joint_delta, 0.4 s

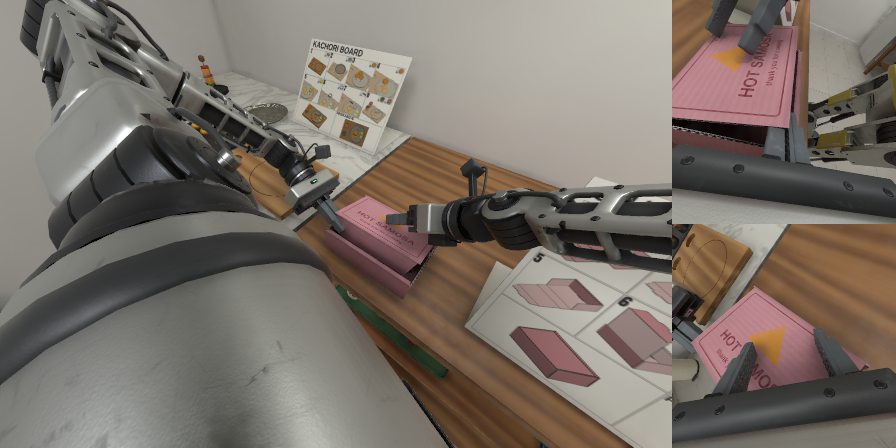R joints 112 -17 -133 84 7 6 -42, 385 242 933, 5 71 -70, 89 -35 -29, 69. L joints 28 106 -73 113 -10 53 -120, 268 318 919, 19 -85 -50, -95 -28 10, 2. Torso joints 417. Base. Head 56 49. Camera 83 64 1287, 37 54 -76, 83 -56 0

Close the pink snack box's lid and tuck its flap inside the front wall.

R499500500510504511506501 L503514495515502495486518 B500500500
